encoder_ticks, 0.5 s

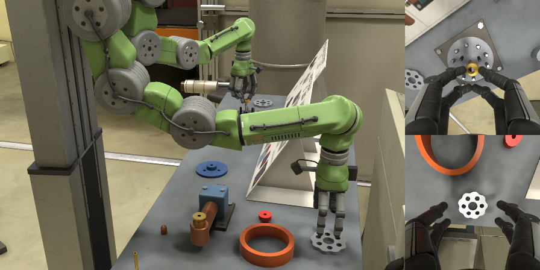R joints 0 12 38 50 135 126 48, 574 -196 78, -2 0 -100, 4 100 0, 90, tips 18 -53 146, 18 53 147, -18 53 147, -18 -53 147. L joints 52 -11 71 40 44 -125 43, 356 541 105, 0 0 -100, -63 -77 0, 20, tips 18 17 147, 18 -19 146, -18 -7 143, -18 6 143. Torso joints 829. Base. Camera 399 -1121 699, -11 91 -41, 99 11 -2
2047,2186,2481,2621,3588,3486,2590,90,18,-53,146,18,53,147,-18,53,147,-18,-53,147,2634,1923,2860,2504,2551,622,2540,20,18,17,147,18,-19,146,-18,-7,143,-18,6,143,829,0,0,2048

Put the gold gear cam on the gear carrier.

2052,2215,2424,2612,3631,3410,2635,91,18,-54,146,18,53,147,-18,53,147,-18,-53,147,2634,1923,2860,2504,2550,623,2539,7,18,14,145,18,-15,146,-18,-15,146,-18,13,145,829,0,0,2048
